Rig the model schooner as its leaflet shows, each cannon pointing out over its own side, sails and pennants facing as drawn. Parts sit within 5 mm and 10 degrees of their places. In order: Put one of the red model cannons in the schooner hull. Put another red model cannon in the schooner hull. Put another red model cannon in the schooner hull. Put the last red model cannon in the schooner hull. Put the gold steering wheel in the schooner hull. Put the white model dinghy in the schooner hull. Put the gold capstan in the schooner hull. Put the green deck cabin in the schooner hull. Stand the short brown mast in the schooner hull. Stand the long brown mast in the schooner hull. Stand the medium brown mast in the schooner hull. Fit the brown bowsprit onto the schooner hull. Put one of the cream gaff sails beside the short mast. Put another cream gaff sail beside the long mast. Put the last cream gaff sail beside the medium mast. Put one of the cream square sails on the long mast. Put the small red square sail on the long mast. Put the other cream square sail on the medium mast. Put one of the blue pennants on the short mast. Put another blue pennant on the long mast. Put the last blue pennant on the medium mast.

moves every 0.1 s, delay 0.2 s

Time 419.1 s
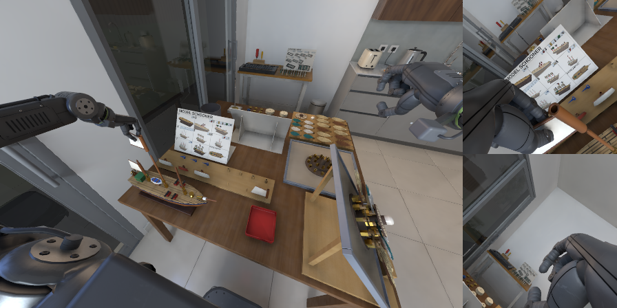C544 R574534326501571571501429571011t514522591i515556591m506536562r492533556l482533550e624535223 L407592368500600500464500407001t513469604i520456606m506455605r492464547l482465543e380539275

hold
hold
Lm499508496
L502499498
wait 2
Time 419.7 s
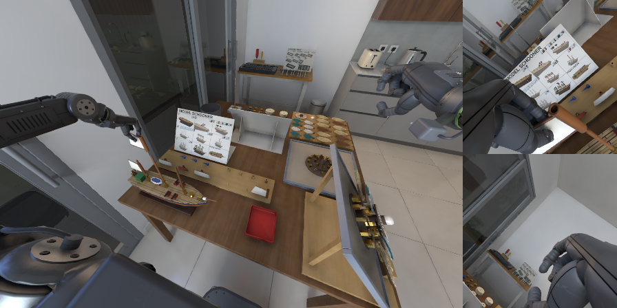C544 R574534326501571571501429571011t514522591i515556591m506536562r492533556l482533550e624535223 L407592368500600500464500407001t513469604i520456606m506455605r492464547l482465543e380539275

hold
hold
L500506499501499500500
L500513500502498500500
L500517500
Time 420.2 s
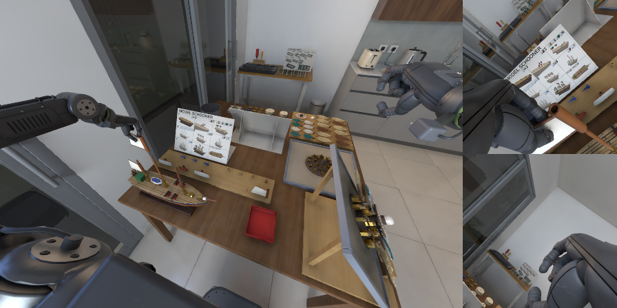C544 R574534326501571571501429571011t514522591i515556591m506536562r492533556l482533550e624535223 L408592368500600500464500407001t513469604i520456606m506455605r492464547l482465543e380538275

L501518500
L501523499
L501529499
L501537498
